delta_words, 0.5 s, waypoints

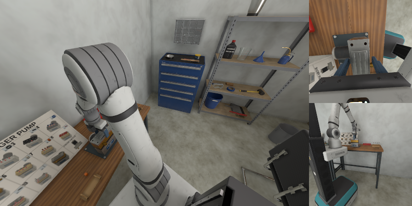R -324 553 364, 0 100 0, 95 0 -33, 68. Base. Head -51 40. Camera 1496, 0 64 76, 100 0 0

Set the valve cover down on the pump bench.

R up 4 near 1 close 23 B500500500
